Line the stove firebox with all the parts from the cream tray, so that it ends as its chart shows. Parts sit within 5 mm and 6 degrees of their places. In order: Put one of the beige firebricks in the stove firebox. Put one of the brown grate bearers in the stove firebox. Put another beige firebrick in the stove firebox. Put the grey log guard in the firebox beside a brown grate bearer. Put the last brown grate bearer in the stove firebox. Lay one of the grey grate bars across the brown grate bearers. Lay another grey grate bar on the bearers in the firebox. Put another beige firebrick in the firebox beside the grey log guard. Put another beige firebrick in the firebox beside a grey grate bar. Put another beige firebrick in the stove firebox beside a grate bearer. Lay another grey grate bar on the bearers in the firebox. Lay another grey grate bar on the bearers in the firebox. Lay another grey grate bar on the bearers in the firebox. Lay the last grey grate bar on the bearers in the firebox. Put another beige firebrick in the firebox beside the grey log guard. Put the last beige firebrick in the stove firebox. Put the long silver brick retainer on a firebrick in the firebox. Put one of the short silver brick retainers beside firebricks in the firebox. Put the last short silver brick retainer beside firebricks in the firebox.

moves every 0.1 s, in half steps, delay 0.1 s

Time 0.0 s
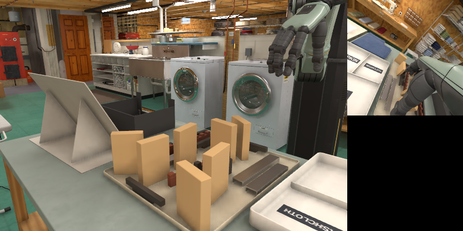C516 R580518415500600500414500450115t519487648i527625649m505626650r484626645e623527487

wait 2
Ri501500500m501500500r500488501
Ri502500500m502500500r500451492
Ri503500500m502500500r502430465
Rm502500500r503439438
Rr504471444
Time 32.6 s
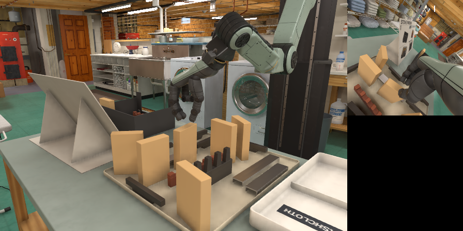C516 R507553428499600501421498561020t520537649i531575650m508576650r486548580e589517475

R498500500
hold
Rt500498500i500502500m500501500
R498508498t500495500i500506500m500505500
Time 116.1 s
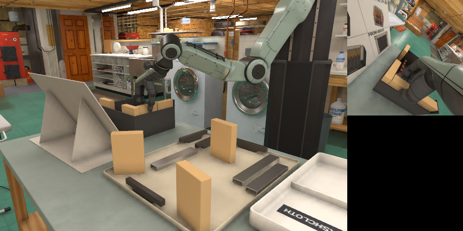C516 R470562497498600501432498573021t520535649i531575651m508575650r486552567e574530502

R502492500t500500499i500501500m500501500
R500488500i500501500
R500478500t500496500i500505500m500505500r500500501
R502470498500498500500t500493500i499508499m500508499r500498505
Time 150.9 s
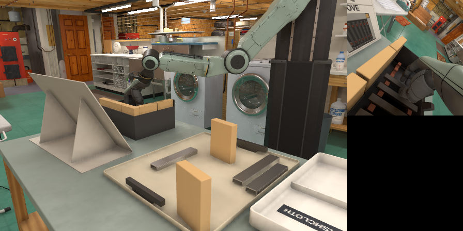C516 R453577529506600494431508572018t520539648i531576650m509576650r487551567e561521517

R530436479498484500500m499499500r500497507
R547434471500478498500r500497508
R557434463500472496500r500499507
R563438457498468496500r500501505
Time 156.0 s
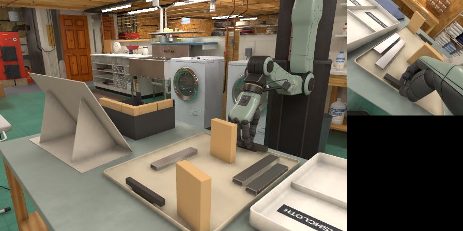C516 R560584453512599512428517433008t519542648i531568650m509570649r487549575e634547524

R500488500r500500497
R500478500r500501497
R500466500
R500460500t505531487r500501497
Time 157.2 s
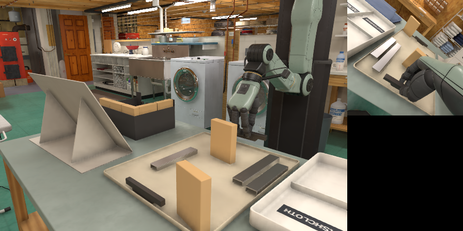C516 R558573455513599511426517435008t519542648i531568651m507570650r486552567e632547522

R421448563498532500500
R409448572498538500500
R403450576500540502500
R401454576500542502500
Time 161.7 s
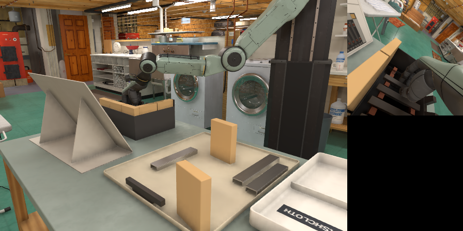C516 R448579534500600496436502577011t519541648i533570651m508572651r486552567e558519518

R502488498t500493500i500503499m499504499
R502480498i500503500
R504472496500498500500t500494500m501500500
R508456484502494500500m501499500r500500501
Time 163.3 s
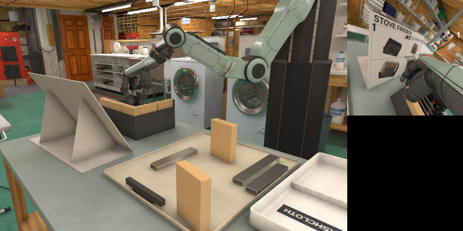C516 R464551473493600500401493515018t519538649i531575650m508575649r487548580e573529501

R520526380498462504500
R520528378498464504500
R520530380498464504500
R520528380498464506500
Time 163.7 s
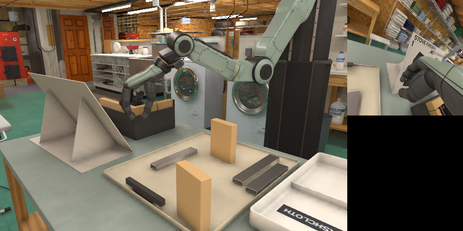C516 R468557446491600499401490487018t519538649i531575650m508575649r487548580e576529494

R520528378498464506500
R518528380498464504500
R518530382496464504500
R516532382496466506500
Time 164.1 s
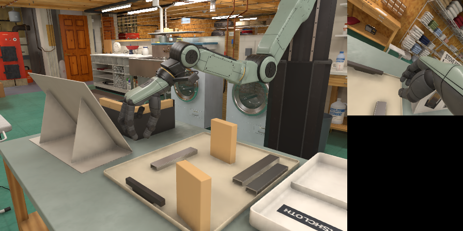C516 R473564419488599496409487460018t519538649i531575650m508575649r487548580e576526486

R516534384496466506500
R516532394496468504500
R514532406496472504500
R509534430496478504500
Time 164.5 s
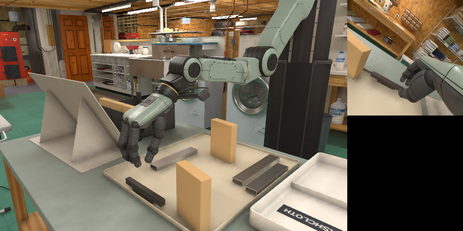C516 R477571394487599491422484439018t519538649i531575650m508575649r487548580e573519476

R507536456496486502500
R502526480
hold
R500500502498500500500
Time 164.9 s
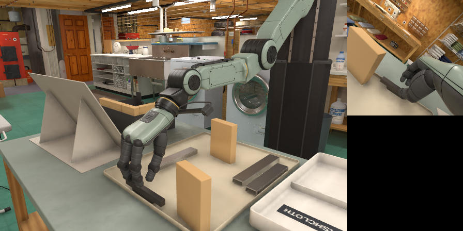C516 R478577385487598489428483433018t519538649i531575650m508575649r487548580e569512470

R500500502
R500502500t500499500
R500512498t500496500i499504500m501504501
R502524496
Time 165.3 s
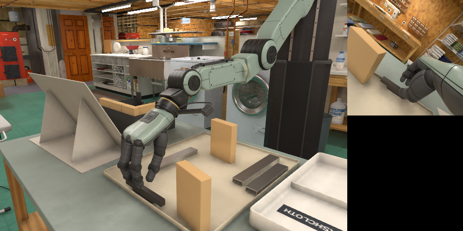C516 R478578385487598488428482433019t519537649i531575650m508575649r487548580e569513471

R502528498i500503500m500503500
R500526500
R500516500
hold
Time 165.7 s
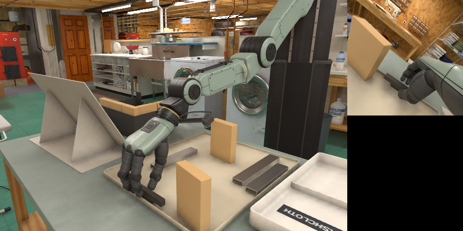C516 R479584385487598488428482433025t519534649i531579650m508578650r487548580e568510469

hold
Rt500503500i500498500
Rt500506500i500494500m500496500
Rt500506500
Rt500506500i500494500m500496500
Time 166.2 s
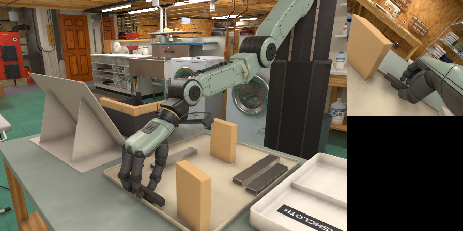C516 R479584385487598488428482433022t519536649i531576650m508578650r487548580e568510469

R500500502t500505500i500494500m500495500
Rt500505499i500494499
Rt500500499i499498499m500495500
Rt500507498i499495498m500498499
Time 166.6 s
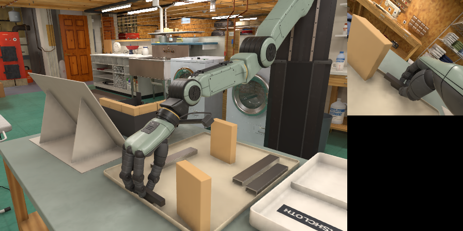C516 R479584385487598488428482433011t520541649i532571651m508572650r487548580e568511469

Rt502520494i498490497m500493497r500500497
R500500500t503531488i497484495m499489494r500500496
Rt504534486i496482493m499486493
Rr500500497
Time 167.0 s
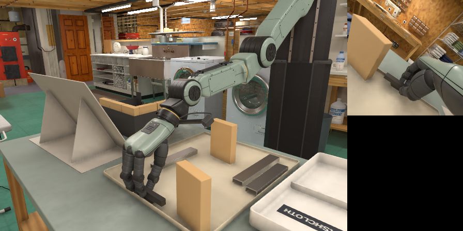C516 R479584385487598488428482433009t519543649i531570651m508571650r487549577e568510469

R498498500i497482493r500500497
R498494500r500500497
R500486500r500501497
R500478500m499486493r500501497
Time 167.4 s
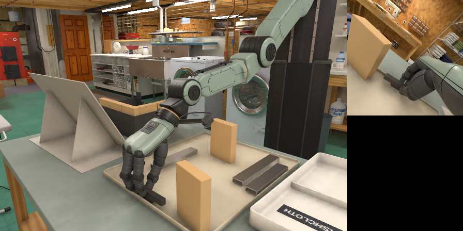C516 R478584385487598488428482433008t519543649i531569650m508571649r487549573e568510469

R502466500
R502458500r500501497
R500472500
hold
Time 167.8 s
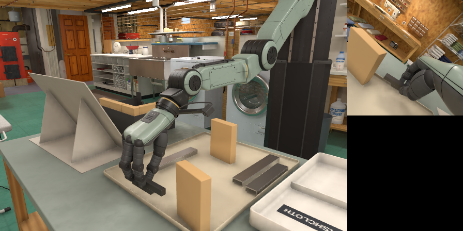C516 R479577385486598488428482433008t519543649i531569650m507571649r487550569e570513471

Rr500501498
hold
R502494502500502500500
R502478516500506500500
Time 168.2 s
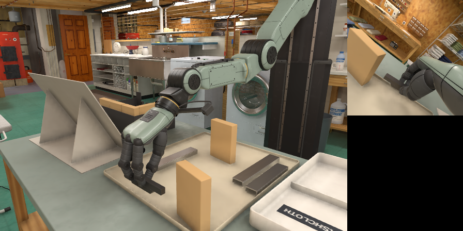C516 R478577385487598488428482433008t519543649i531569650m507571649r487551567e570513471

R499462534500508500500
R495458560500516500500
R493462582500522498500
R492466598500526498500
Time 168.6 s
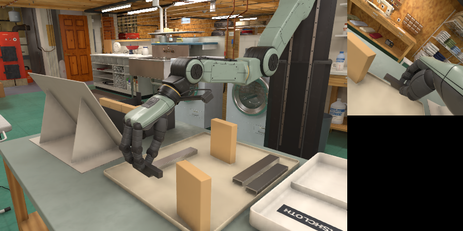C516 R478569395486598489422482440008t519543649i531569650m507571649r487551567e573519475

R490464610500530498500
R490464620500532498500
R488464624502532498500
R488466624502534498500
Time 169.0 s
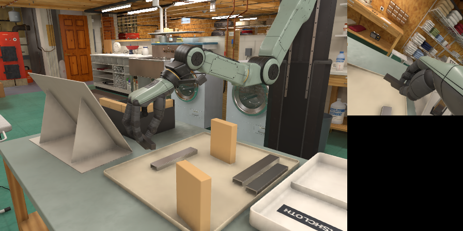C516 R475562420485598491410482460008t519543649i531569650m507571649r487551567e579528486

R488466624502534498500
R488468624502534498500
R488468626502534498500
R488470626500534498500
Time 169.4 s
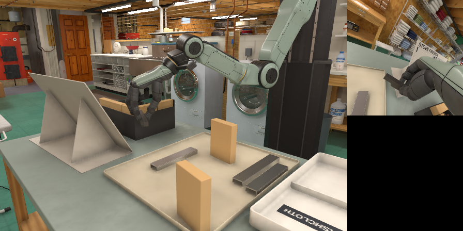C516 R472555447484599495403483484008t519543649i531569650m507571649r487551567e582533495

R490470626500534498500
R488472626502534498500
R486476626502534498500
R484484626500534498500
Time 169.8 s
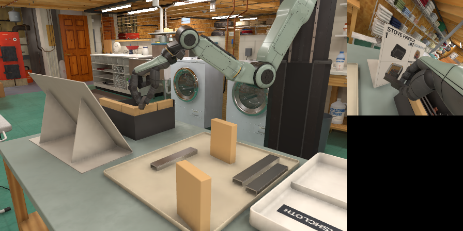C516 R469549475484599499402484509008t519543649i531569650m507571649r487551567e582534503

R486490628500534498500
R484500630502534498500
R482510628500534498500
R474520624500536498500
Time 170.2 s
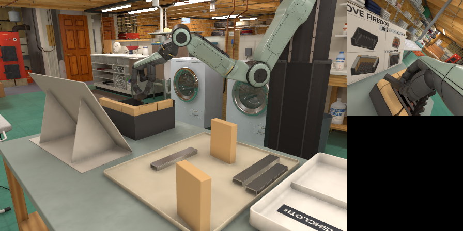C516 R465548504486599502407486534008t519543649i531569650m507571649r487551567e580534510

R462530613502536500500
R450540597502536500500
R443550577500532500500
R441552563500530502500
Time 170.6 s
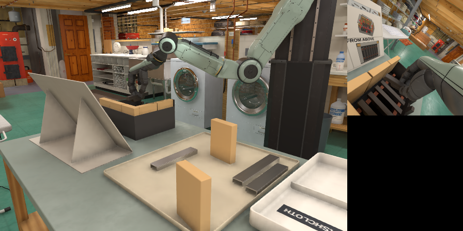C516 R456556527488599504420488558008t519543649i531569650m507571649r487551567e573531516

R449556551502526502500
R455558539502522502500
R468556527500516502500
R480548516500510502500
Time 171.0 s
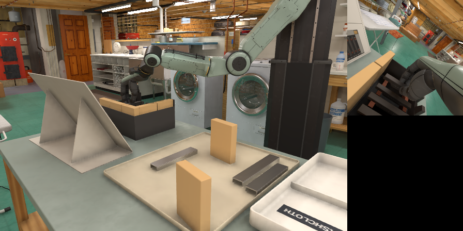C516 R445569538489599506432488572008t519543649i531569650m507571649r487551567e563523518

R492532506
hold
R500498498
hold
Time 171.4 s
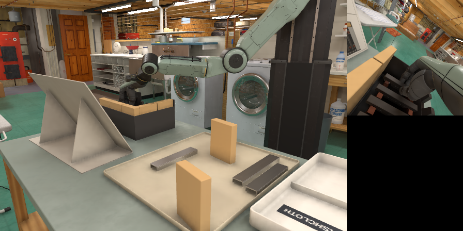C516 R443575540489599507434488574008t519543649i531569650m507571649r487551567e560520518

hold
Rt506533486r500501500
hold
R500496500
hold
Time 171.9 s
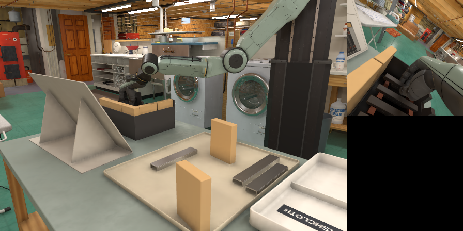C516 R443575540489599507434488574008t519543649i531569650m507571649r487552567e560520518

hold
hold
R500502500500502498500
R500508500500504496500
R500510500
